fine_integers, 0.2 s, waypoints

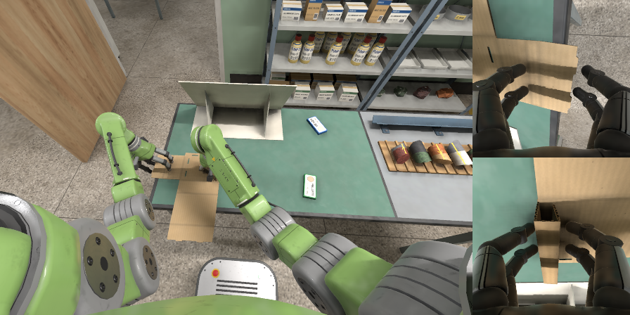R 486 113 881, 17 0 -99, -2 100 0, 41, tips 18 -29 147, 18 28 147, -18 29 147, -18 -29 147. L 488 344 868, -1 -32 -95, -1 95 -32, 75, tips 18 49 147, 18 -42 147, -18 -43 147, -18 42 147. Base. Head 4 58. Camera 100 5 1595, 53 4 -85, 7 -100 0
48642,11267,88139,-318,29722,-9,4063,1806,-2895,14668,1842,2768,14663,-1842,2895,14671,-1842,-2854,14687,48813,34382,86834,199,-30898,5156,7531,1837,4895,14713,1842,-4236,14661,-1842,-4258,14682,-1842,4207,14681,0,0,0,710,10136

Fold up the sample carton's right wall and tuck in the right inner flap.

48565,11187,87327,-290,29692,-252,5718,1810,-2904,14620,1842,4468,14863,-1842,2856,14682,-1842,-2914,14642,48943,33964,86639,190,-30899,5158,6995,1837,4365,14672,1842,-4212,14660,-1842,-4302,14684,-1842,4301,14682,9,-8,-1,710,10134
